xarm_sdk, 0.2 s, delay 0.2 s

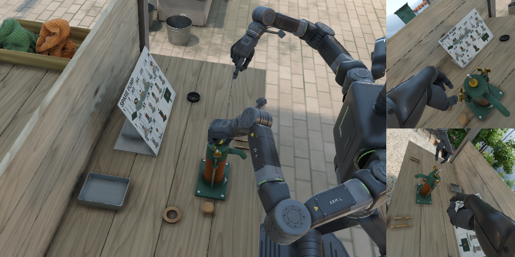R 448 -308 1102, 5 7 -100, 53 84 9, 0, tips 33 78 94, 29 110 121, 5 40 64, -10 38 58, -22 38 55. L 488 62 1062, 0 -12 -99, -95 32 -4, 9, tips 15 -30 125, 15 -64 125, 6 -44 74, -10 -40 66, -21 -39 59. Base. Camera 492 947 2000, 7 -70 -71, -99 -16 6
right.set_servo_cartesian([447.8, -308.4, 1101.8, 175.1, 0.1, 147.9])
right.set_gripper_position(0)
right.move_thumb(32.6, 78.1, 94.5)
right.move_index(28.7, 110.0, 121.5)
right.move_middle(5.2, 39.7, 64.4)
right.move_ring(-10.1, 37.9, 58.4)
right.move_little(-22.2, 37.7, 54.8)
left.set_servo_cartesian([488.1, 62.4, 1061.8, -177.7, -6.6, -108.8])
left.set_gripper_position(81)
left.move_thumb(15.1, -29.6, 124.6)
left.move_index(15.5, -63.8, 125.1)
left.move_middle(6.1, -43.7, 74.4)
left.move_ring(-9.8, -40.2, 66.1)
left.move_little(-21.0, -38.9, 59.3)
base.move(0.0, 0.0, 0.0)

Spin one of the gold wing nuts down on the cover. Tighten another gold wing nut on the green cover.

right.set_servo_cartesian([447.8, -308.5, 1101.8, 175.0, 0.1, 147.9])
right.move_thumb(33.0, 78.2, 95.2)
right.move_index(28.6, 110.1, 121.4)
right.move_middle(5.1, 39.9, 65.2)
right.move_ring(-10.1, 37.9, 58.2)
right.move_little(-22.5, 37.3, 55.2)
left.set_servo_cartesian([492.8, 57.4, 1062.2, -179.9, -8.2, -91.7])
left.set_gripper_position(78)
left.move_thumb(15.0, -29.5, 124.6)
left.move_index(14.8, -63.6, 125.0)
left.move_middle(6.5, -43.6, 73.9)
left.move_ring(-9.9, -40.4, 65.4)
left.move_little(-21.5, -39.0, 58.7)
base.move(0.1, 0.1, 0.0)
